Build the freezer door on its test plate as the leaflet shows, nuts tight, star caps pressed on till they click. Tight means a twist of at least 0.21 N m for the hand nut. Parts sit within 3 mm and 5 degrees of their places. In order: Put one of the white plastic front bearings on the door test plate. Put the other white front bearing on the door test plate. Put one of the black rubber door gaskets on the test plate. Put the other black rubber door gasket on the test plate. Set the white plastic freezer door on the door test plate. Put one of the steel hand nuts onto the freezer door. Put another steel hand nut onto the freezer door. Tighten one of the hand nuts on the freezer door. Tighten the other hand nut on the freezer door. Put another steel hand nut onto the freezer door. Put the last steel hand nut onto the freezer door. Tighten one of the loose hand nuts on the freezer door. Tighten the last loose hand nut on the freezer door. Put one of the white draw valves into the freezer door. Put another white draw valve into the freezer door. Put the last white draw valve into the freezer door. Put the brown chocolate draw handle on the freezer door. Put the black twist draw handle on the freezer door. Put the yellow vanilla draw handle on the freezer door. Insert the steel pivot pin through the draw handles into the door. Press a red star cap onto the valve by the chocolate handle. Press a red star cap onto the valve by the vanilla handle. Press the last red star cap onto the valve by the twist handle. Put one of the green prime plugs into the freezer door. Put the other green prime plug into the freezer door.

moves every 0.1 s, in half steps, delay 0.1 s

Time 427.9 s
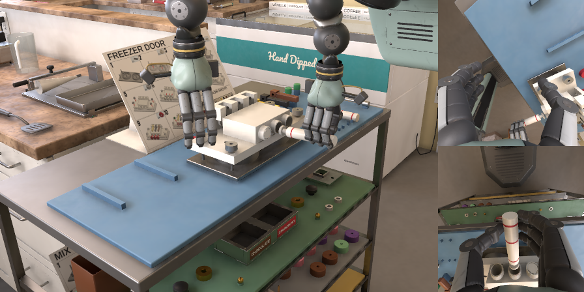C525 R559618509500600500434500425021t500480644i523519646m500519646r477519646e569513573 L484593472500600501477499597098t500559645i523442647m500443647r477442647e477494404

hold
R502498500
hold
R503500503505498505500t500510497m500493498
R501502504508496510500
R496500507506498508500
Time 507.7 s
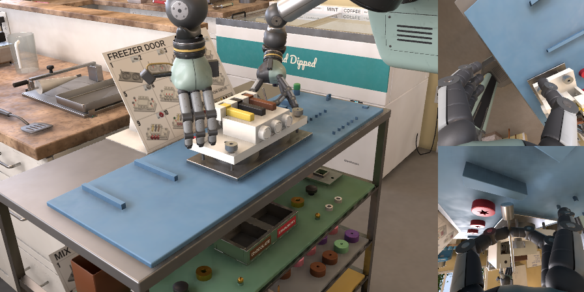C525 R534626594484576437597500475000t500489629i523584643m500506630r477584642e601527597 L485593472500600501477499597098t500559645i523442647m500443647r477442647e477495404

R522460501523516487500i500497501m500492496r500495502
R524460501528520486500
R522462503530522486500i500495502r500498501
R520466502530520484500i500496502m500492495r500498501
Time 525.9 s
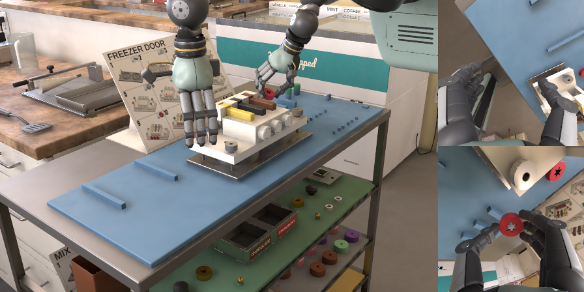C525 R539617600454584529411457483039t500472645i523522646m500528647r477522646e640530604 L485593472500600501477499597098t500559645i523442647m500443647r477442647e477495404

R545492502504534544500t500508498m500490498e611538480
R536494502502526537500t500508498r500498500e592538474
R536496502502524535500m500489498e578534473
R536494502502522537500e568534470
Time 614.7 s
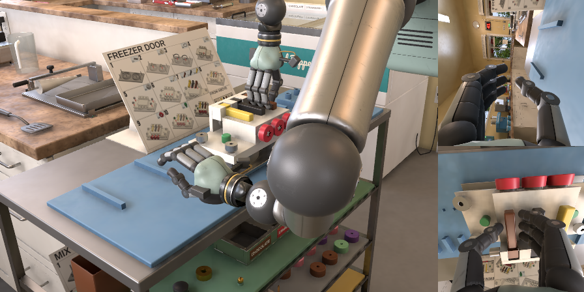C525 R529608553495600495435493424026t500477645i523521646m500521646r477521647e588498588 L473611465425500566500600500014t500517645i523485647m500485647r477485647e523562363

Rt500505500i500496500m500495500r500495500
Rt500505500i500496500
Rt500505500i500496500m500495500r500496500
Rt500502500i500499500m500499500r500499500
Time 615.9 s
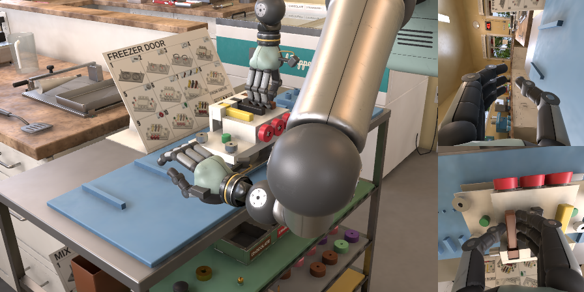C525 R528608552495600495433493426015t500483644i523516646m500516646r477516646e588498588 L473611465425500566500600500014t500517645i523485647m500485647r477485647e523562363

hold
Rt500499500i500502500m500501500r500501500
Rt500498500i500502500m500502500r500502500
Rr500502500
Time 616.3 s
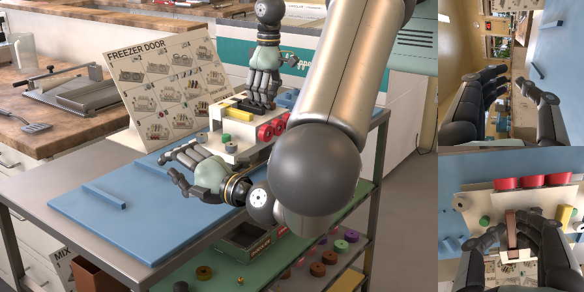C525 R528608552495600495433493426017t500482645i523518646m500517646r477517646e588498588 L473611465425500566500600500014t500517645i523485647m500485647r477485647e523562363

Rr500502500
Rt500499500m500501500
Rt500499500r500501500
Rt500499500m500501500
Rt500499500i500501500
hold
R504496501
R504478501
R504456501500496500500t500498500i500502500m500502500r500502500
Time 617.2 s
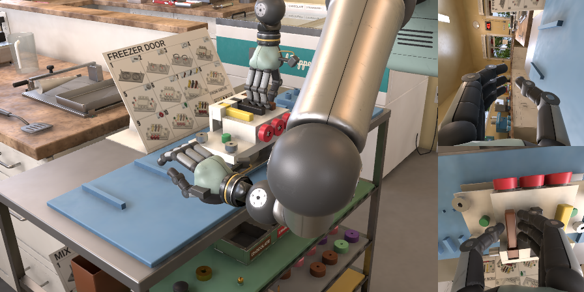C525 R528607552495600495433493426022t500479645i523519646m500519646r477519647e588497588 L473611465425500566500600500014t500517645i523485647m500485647r477485647e523562363

R504448511500482500500t500494500i500505500m500505500r500506500
R502454527502464500500i500505500m500505500
R500474545504438501500m500504500e510468494
R501494560504418501500e506472493
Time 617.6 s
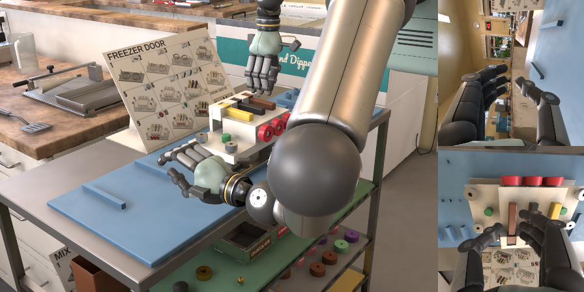C525 R528597556496600495450493414031t500475645i523524646m500524646r477524647e592490587 L473610465425500566500600500014t500517645i523485647m500485647r477485647e523562363

R501500568504410501500e502478492
R503500570506406501500e504496501
R503498566506406501500e505512507
R502498564504408499500e506514510
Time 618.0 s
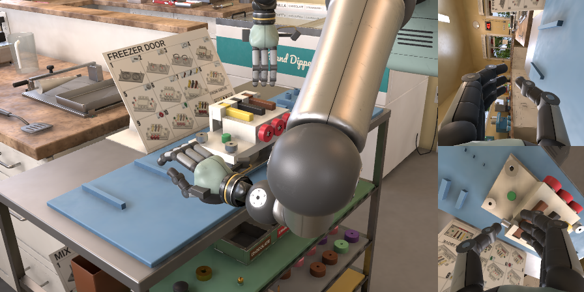C525 R528598569498600496508496400034t500474645i523525646m500525647r477525647e593488587 L473611465425500566500600500014t500517645i523485647m500485647r477485647e523562363

R502498562506412501500e504516509
R502504556506420501500e506522512
R502526537504446501500e496532509
R502548517502476500500
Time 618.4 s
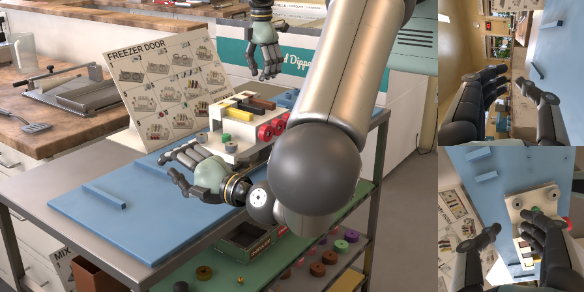C525 R527599584500600499571500429034t500473645i523525646m500525647r477525647e594493590 L473611465425500566500600500014t500517645i523485647m500485647r477485647e523562363

R500548502
R497536493
R495518487
R493504484
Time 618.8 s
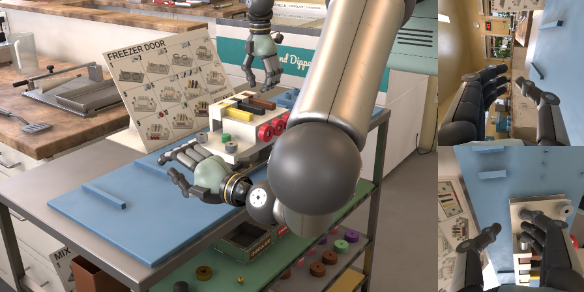C525 R527608584500600500575500434034t500473645i523525646m500525647r477525647e591498590 L473611465425500566500600500014t500517645i523485647m500485647r477485647e523562363

R493498486500500500500
R494498490
R497500493
hold
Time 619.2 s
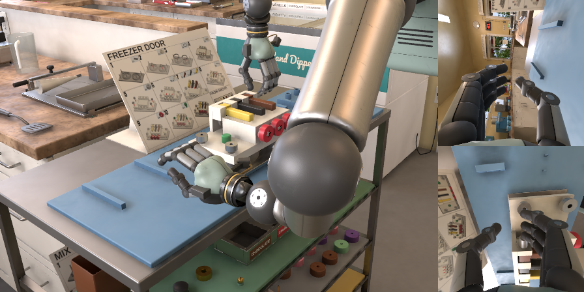C525 R525608582500600500575500434034t500473645i523525646m500525647r477525647e590499589 L473611465425500566500600500014t500517645i523485647m500485647r477485647e523562363

R502498498
hold
R502496500
R510486510
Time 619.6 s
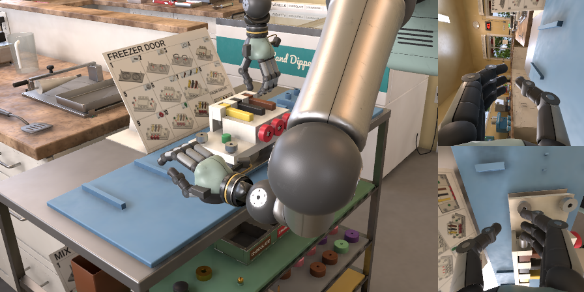C525 R525608582500600500575500434034t500473645i523525646m500525647r477525647e590499589 L473611465425500566500600500014t500517645i523485647m500485647r477485647e523562363

R520470519t500498500i500502500m500502500r500502500
R520440513500506500500t500494500i500506500m500505500r500506500
R512418501500518500500t500491500i500509500m500509500r500509500
R502428482500548500500t500489500i500511500m500511500r500510500e512468494
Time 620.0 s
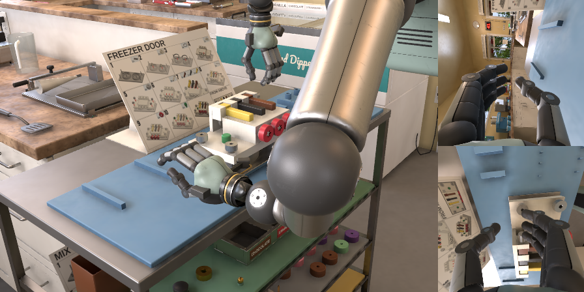C525 R527596584499600500571500429043t500469645i523530647m500529647r477530647e595492591 L473610465425500566500600500014t500517645i523485647m500485647r477485647e523562363

R499452469500576500500t500488500i500511500m500511500r500511500e499486494
R496464464500590500500t500489500i500510500m500510500r500510500
R494470464498592500500
R496472464498592500500e487500493
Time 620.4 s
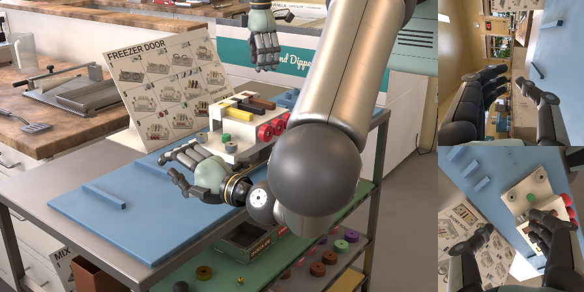C525 R526587577499600500515500401066t500457645i523541647m500541647r477541647e596491590 L473611465425500566500600500014t500517645i523485647m500485647r477485647e523562363

R498470465500592500500e487480485
R500470465500586500500e489474483
R501474467498576500500e489476483
R499480475498558500500e491486488
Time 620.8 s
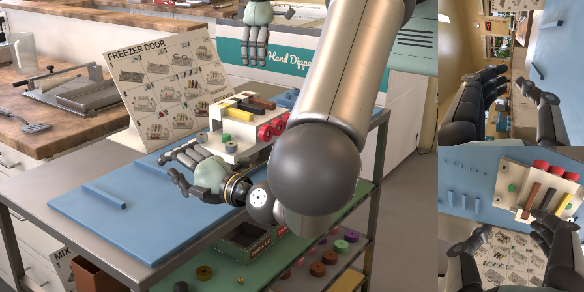C525 R525582570499600500458500409069t500456645i523543646m500543647r477543647e594487588 L473611465425500566500600500014t500517645i523485647m500485647r477485647e523562363

R499488485500538500500
R502494492500524500500
R503496497500514500500
R502496498
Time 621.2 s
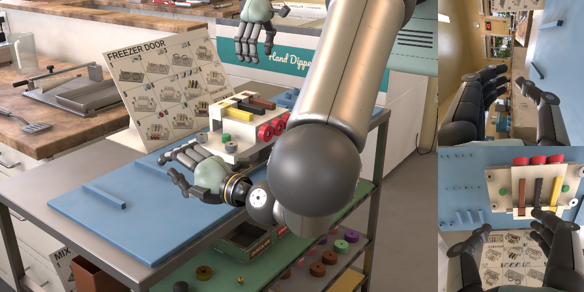C525 R525580567500600500435500424069t500456645i523543646m500543647r477543647e593485586 L473611465425500566500600500014t500517645i523485647m500485647r477485647e523562363

hold
hold
hold
R526500510500496500500t500498500i500502500m500502500r500502500
R555500521500490500500t500495500i500505500m500505500r500505500
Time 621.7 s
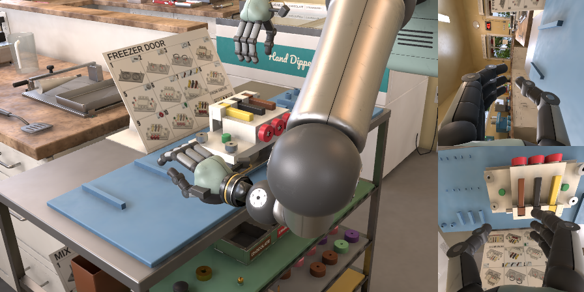C525 R524580566500600500434500425069t500456645i523543646m500543647r477543647e593485586 L473611465425500566500600500014t500517645i523485647m500485647r477485647e523562363

R589500532500482502500t500492500i500508500m500508500r500508500
R614500540498478500500t500491500i500509500m500509500r500509500e601498543
R622498542498476500500i500506500m500506500r500506500e611494535
R620496541500476500500
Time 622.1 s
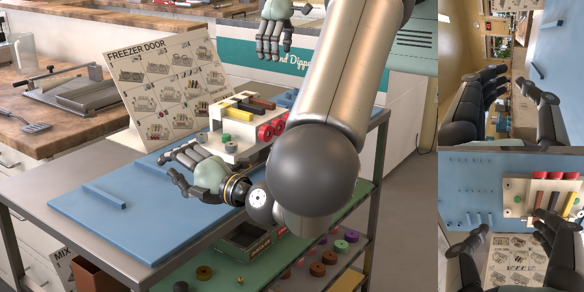C525 R545580574499600500446499416085t500448645i523551647m500551647r477551647e616485596 L473610465425500566500600500014t500517645i523485647m500485647r477485647e523562363

R612498538500478500500
R597502532500480498500
R573502523500486498500
R546498515500490498500
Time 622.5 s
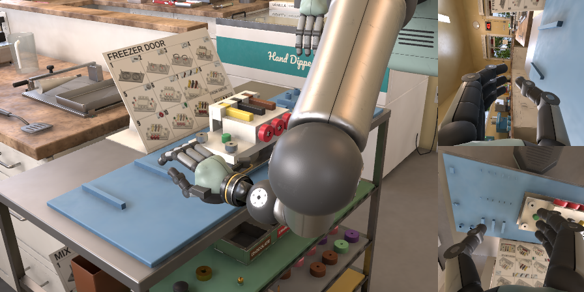C525 R568580582499600500460499408089t500446645i523553647m500552647r477553647e638488599 L473610465425500566500600500014t500517645i523485647m500485647r477485647e523562363

R527498508
R516498504500498498500
R510498502
hold
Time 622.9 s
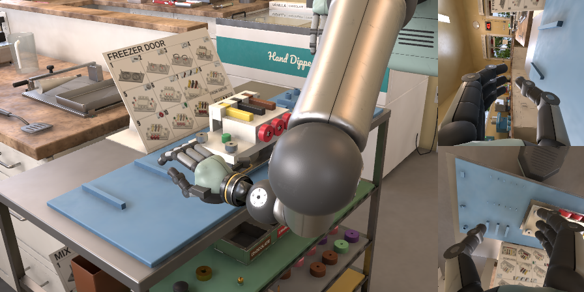C525 R573580584500600500463500407089t500445645i523553647m500552647r477553647e642489600 L473610465425500566500600500014t500517645i523485647m500485647r477485647e523562363

hold
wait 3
R500498498
hold
hold
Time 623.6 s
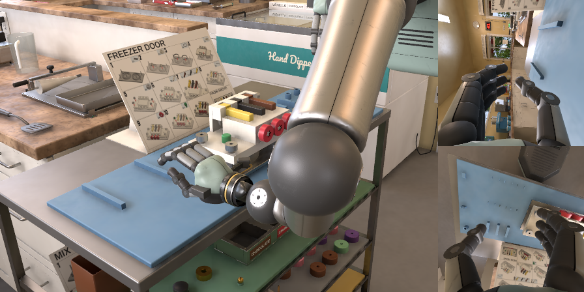C525 R573580584500600500463500407089t500445645i523553647m500552647r477553647e642488600 L473610465425500566500600500014t500517645i523485647m500485647r477485647e523562363

hold
hold
hold
hold
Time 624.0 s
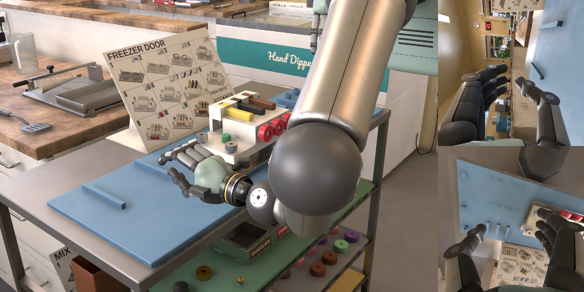C525 R573580584500600500463500407089t500445645i523553647m500552647r477553647e642488600 L473610465425500566500600500014t500517645i523485647m500485647r477485647e523562363

hold
hold
hold
hold
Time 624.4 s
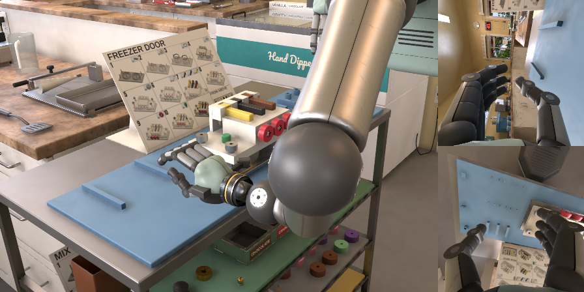C525 R573580584500600500463500407089t500445645i523553647m500552647r477553647e642488600 L473610465425500566500600500014t500517645i523485647m500485647r477485647e523562363

done
